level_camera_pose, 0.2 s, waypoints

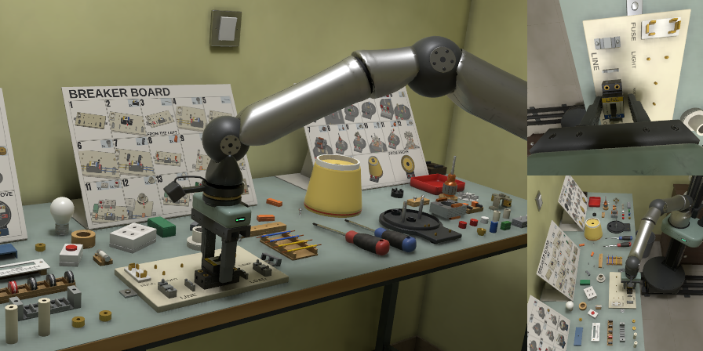R -39 464 1059, 0 100 0, -59 0 81, 47. Camera 500, 2 27 96, 100 -9 0
R490616515500600500441500581047

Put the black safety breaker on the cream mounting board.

R490612515500600500441500581047
